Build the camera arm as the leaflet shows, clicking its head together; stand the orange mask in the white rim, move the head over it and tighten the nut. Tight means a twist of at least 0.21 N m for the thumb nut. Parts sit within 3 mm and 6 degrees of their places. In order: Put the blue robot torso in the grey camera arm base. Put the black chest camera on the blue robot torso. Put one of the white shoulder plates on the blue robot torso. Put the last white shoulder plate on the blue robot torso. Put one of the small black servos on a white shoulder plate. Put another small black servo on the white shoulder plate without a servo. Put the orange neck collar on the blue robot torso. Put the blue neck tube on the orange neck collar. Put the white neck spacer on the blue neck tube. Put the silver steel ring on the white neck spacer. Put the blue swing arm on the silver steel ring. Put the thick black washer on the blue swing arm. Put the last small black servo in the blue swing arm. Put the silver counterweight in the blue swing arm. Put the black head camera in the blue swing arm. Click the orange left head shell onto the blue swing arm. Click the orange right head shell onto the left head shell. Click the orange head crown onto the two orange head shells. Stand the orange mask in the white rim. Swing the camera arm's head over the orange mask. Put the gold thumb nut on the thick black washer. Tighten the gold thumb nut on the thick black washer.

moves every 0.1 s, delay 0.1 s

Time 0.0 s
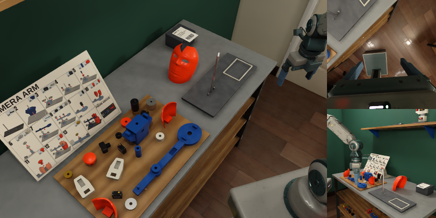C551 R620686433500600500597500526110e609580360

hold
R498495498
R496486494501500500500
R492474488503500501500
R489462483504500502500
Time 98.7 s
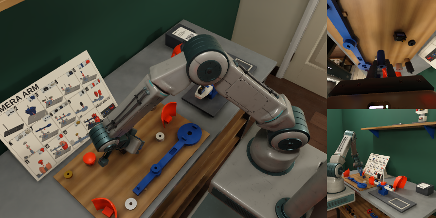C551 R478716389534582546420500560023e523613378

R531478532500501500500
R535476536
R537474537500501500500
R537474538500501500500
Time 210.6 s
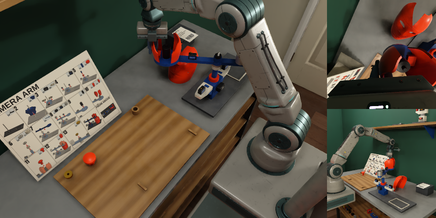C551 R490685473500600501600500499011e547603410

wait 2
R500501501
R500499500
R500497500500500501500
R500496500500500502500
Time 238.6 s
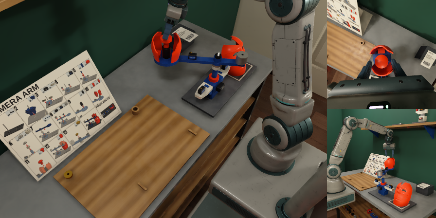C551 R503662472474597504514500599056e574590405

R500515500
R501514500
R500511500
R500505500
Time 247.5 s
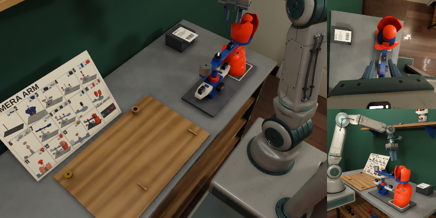C551 R566660487515597518589495455039e582585394

R456518464496485499500
R456517465496486499500
R456518465496486499500
R457518465496485499500
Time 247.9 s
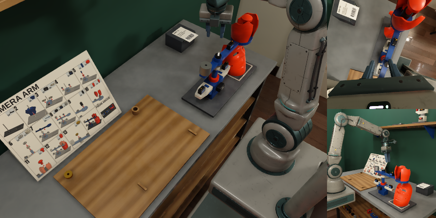C551 R548667473513598516596491475039e581585390

R457518464496485499500
R457518464497485500500
R456517465497485500500
R457517465497485500500
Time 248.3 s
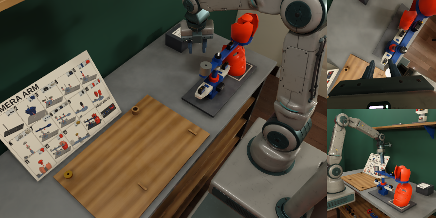C551 R530674459511598514599489496039e577585389

R456518465496485499500
R457518465497485499500
R456518465497485500500
R457518465497486500500
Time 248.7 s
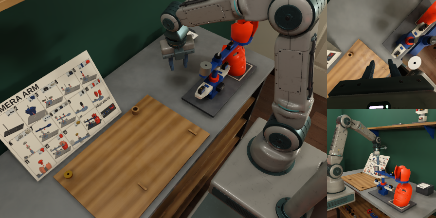C551 R512682444510599512598488518039e570587390

R457518465497486500500
R456518465497485500500
R456517465497485500500
R457517465497485500500
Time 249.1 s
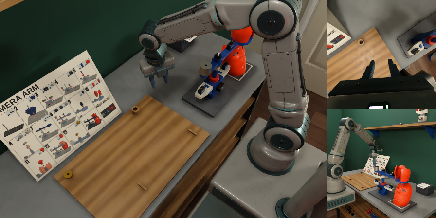C551 R494689430508599510592489538039e560590392

R457518465497485501500
R457518465497485501500
R457518465497485501500
R456518465498485500500
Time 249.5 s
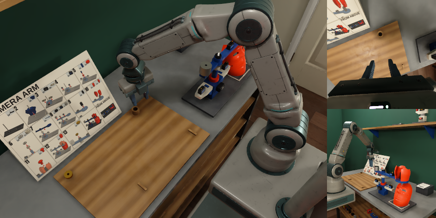C551 R476696416506600507582491557039e547596392

R457518465498485501500
R457518465498485501500e467525500
R457517465498485501500
R456518466498485501500
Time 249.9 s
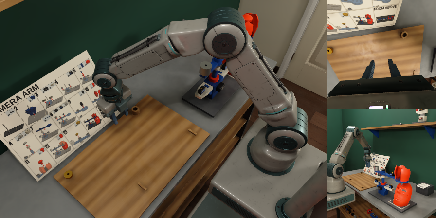C551 R458703402505600506568493573039e534605392

R456518464498484501500
R457518465498485501500
R457517465497485501500
R457518466498485502500
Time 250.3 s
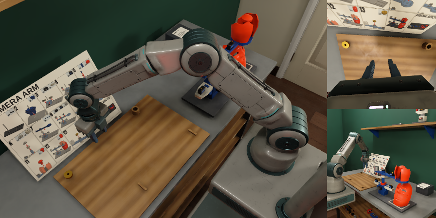C551 R440710388503600504551495586039e520619389

R457518465498485502500
R457518465498485502500
R461518469498487501500
R465518473499488501500
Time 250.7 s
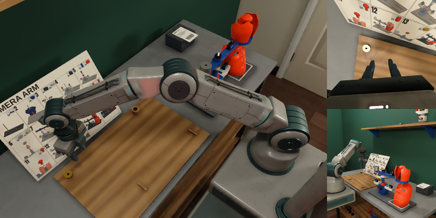C551 R423717374501600501531499595039e507638382

R476518481500491502500
R487519489
R495514497500499501500
hold
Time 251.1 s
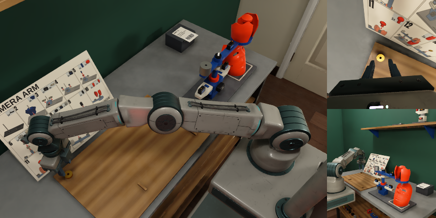C551 R412725366500600501519499598039e500659374

hold
hold
hold
R501506500
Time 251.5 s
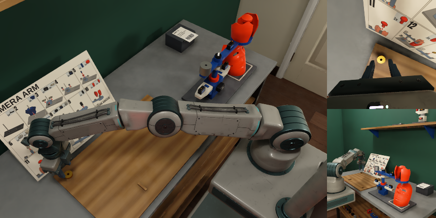C551 R412727366500600500519500598039e499661373

R503513499
R503518499500501500500
R502518499
R501515499
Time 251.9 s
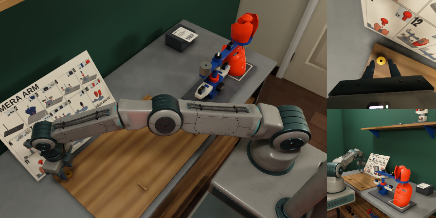C551 R413731365500600500520500598039e499661374

R501511500
R500506500
hold
hold
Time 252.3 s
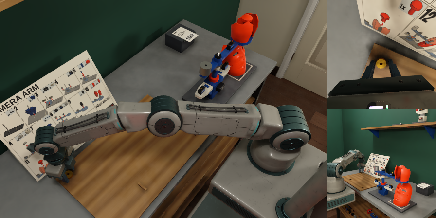C551 R413736365500600500520500598039e499662374

R500499500499500500461
hold
hold
hold
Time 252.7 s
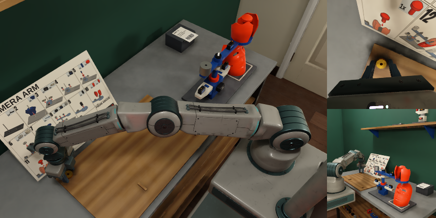C551 R413736365500600500520500598039e499663374

hold
hold
R501499500
R501493500
R500485500
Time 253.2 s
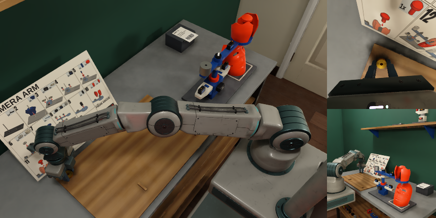C551 R413736365500600500520500598028e499663374

R500477500
R500474500
R500476500
R500482500
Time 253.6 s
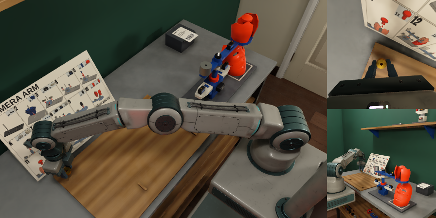C551 R413728365500600500520500598028e500659374

R500491500
hold
hold
hold
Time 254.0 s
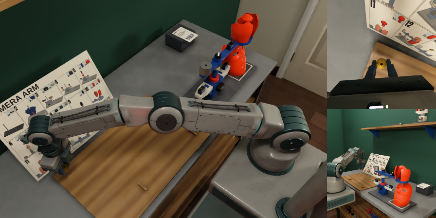C551 R413724365500600499520500598028e500658374

R508496506500498500500
R517492513500495500500
R529485522500492501500
R538482527500490500500
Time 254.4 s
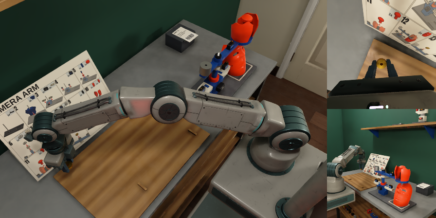C551 R417722368500600500516500599028e502650377

R544479531500488500500e532442533
R546479532500488499500
R546480532500488499500
R545480532500487499500
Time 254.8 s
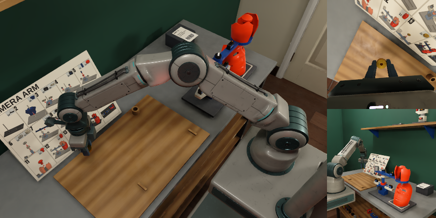C551 R434714381499600500500500600028e514626389

R546480533500487500500
R546479533500487500500
R546479533500488499500
R545479532500488499500
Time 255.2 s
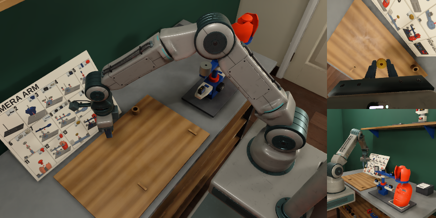C551 R453706393499600500481500598028e530610398

R544480533500488499500
R544479532500487499500
R545479533500487499500
R545479533500487500500
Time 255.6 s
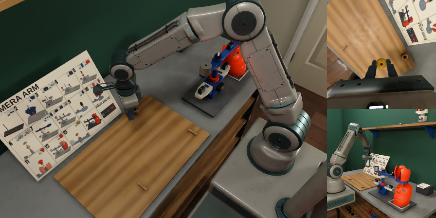C551 R471698406500600500464500593028e547599402

R545480533500488500500
R545480532500488499500
R545480532500488499500
R545479533500487500500
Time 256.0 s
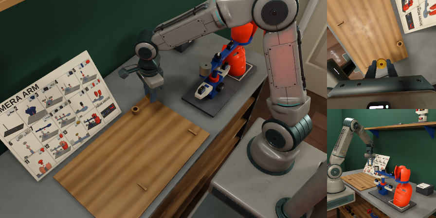C551 R490690419500600500449500586028e564591401

R545479533500487500500
R544480533500487499500
R544481533500488499500
R544480533500488500500
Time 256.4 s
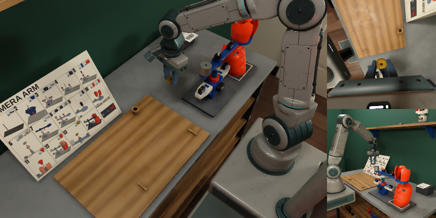C551 R508682432500600500434500575028e577586395

R545480532500487500500
R546480533500487500500
R545480533500487499500
R545480533500488499500
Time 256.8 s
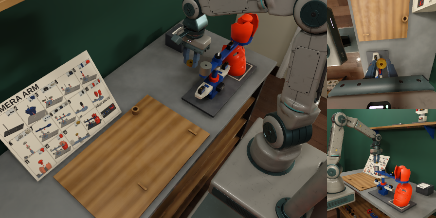C551 R527674445500600500422500562028e584584388

R545480533501487500500
R544483532501488500500
R538496527500489500500
R529511521500492499500
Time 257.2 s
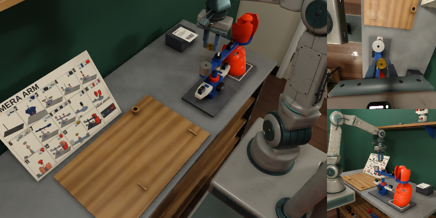C551 R545666458500600500412500548028e588583385

R516521512500495499500
R506521505
R501513501
R500505500
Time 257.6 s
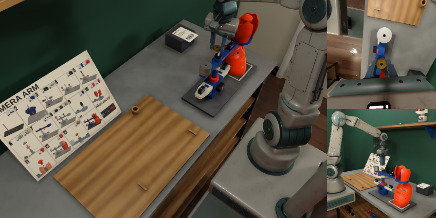C551 R551674462501600500409501542028e588584389

hold
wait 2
R502500501
R504501503
R506502504
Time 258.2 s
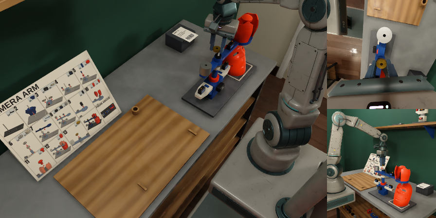C551 R551674463501600500410501543028e588584390

R507502505501500500500
R506502504
R504502503
R502504501
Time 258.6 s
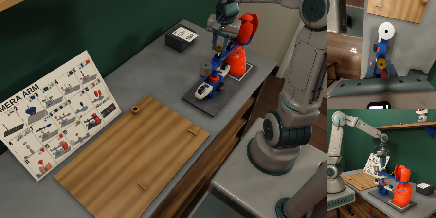C551 R554675464501600501409500543028e588584390

R501506500
R500508500
R500508500
R500509500
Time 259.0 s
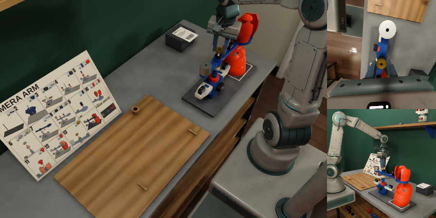C551 R554677464501600501409500543028e588584391

R500512500
hold
hold
hold
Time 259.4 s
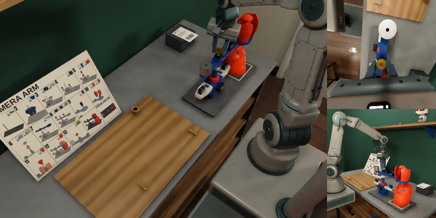C551 R554680465501600501409500543028e588584392

hold
R500501500499524499500
R500501500499547499500
R500501500500560500500
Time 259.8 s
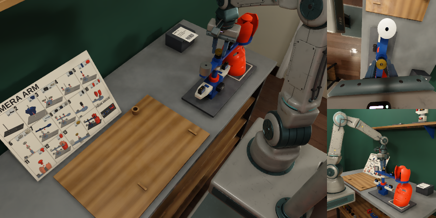C551 R554680465501600501414500552028e588585393

R500501500500561500500
R500502500500562500500
R500502499499561500500
R500502499500561500500
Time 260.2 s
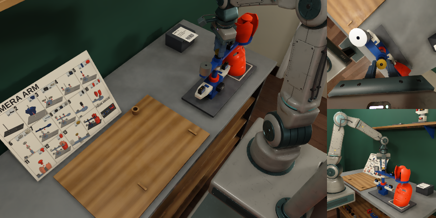C551 R554680465501600500482500598028e587585393

R501502499499561499500
R501502499499562499500
R501502499499562500500
R501502499499561500500
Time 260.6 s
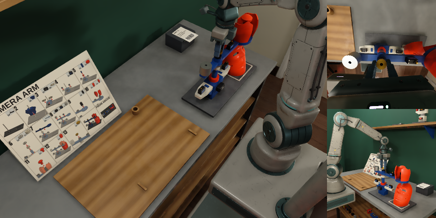C551 R554680465500600500562500578028e587585393

R501502499499561500500
R501502499499561500500
R501502499499562500500
R501502499499561500500e502499501
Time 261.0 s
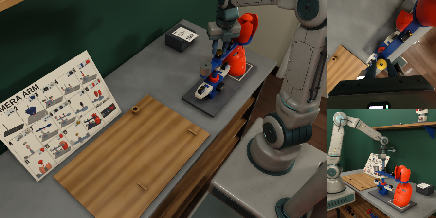C551 R554680465499600501600501505028e586585392

R500502499499561500500
R500502498499561500500
R500502499499562500500
R500502498499562500500
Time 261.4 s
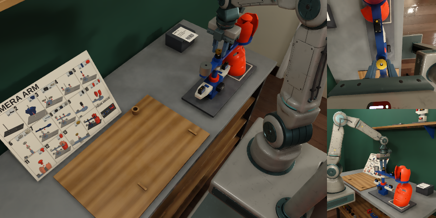C551 R554680465499600501569501428028e587584392

R500502499500561500500
R500502499500561500500
R500502499500561501500
R500502499500561501500
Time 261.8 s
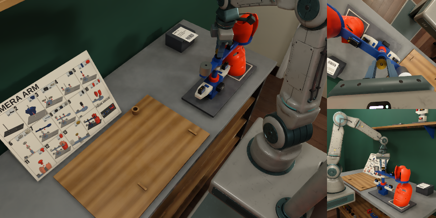C551 R554680465500600502491502400028e586584391

R500502499500557501500
R500502499500538500500
hold
R500502499499503500500
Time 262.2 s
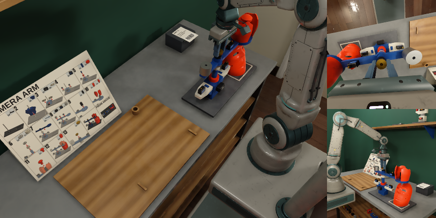C551 R554680465500600502426502432028e586584391

hold
hold
R500503499500500500515
R500503499500500500510
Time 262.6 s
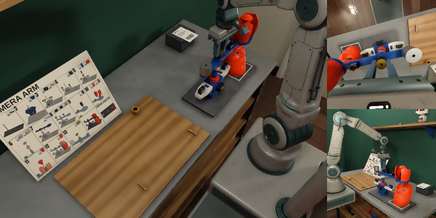C551 R554680465500600501424501434028e586584391

hold
hold
R500499500500486500500
R500499500500463500500
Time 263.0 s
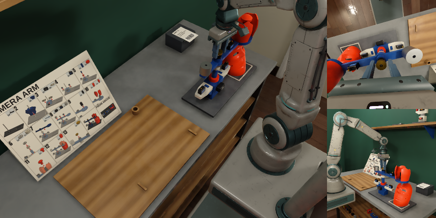C551 R554681465500600501424501435038e586584391

R500499500500445500500
R500500500500438500500
R500500501500437500500
R500500501500436500500
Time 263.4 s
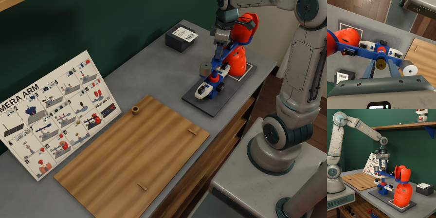C551 R554681464500600501480501402038e586584391

R500500500500436500500
R500500500500437500500
R500500500500437500500
R500500500500437500500
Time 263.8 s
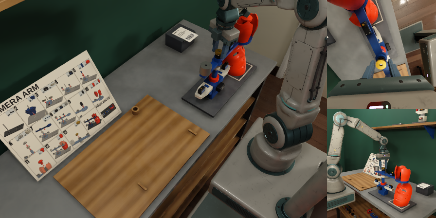C551 R554681465499600501563501423038e586584392

R500500500500437500500
R500500500500437500500
R499500500500437500500
R500500500500437500500
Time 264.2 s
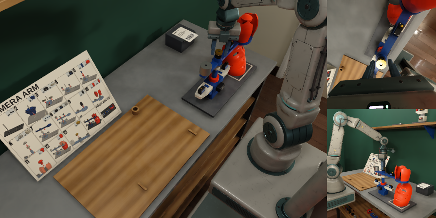C551 R554681465499600500600501500038e586584392

R500500500500437500500
R500500500500436500500e504501503
R500500500500436499500
R501500500500437500500
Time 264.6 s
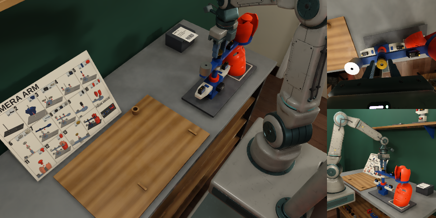C551 R554681465500600499563501578038e587585393

R499500500500437500500
R500500500500437500500
R500500500501437500500
R500500499501437500500
